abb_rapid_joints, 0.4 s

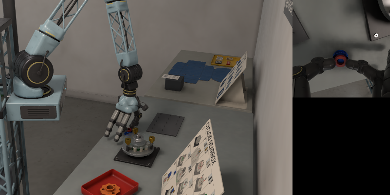R joints -29 32 -26 140 52 17 91, 470 38 26, 0 0 -100, -72 -70 0, 21, tips 0 -25 158, 30 114 166, 0 19 160, -30 112 167. Torso joints 543. Camera 334 -1448 792, 13 92 -37, 99 -12 5
MoveAbsJ [-28.9,32.1,-26.3,139.8,52.1,17.4,91.2], vmax, fine, tool0;
g_MoveTo 20.6;
Set_thumb [0.0,-24.5,158.1];
Set_index [30.3,113.8,166.2];
Set_middle [0.0,19.4,159.9];
Set_ring [-30.3,111.8,166.9];
Set_torso [542.9];

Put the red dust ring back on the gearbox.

MoveAbsJ [-30.0,31.5,-27.6,139.8,51.1,18.2,92.2], vmax, fine, tool0;
g_MoveTo 6.0;
Set_thumb [0.0,-15.9,154.2];
Set_index [30.3,107.4,170.3];
Set_middle [0.0,6.9,154.1];
Set_ring [-30.3,103.8,172.0];
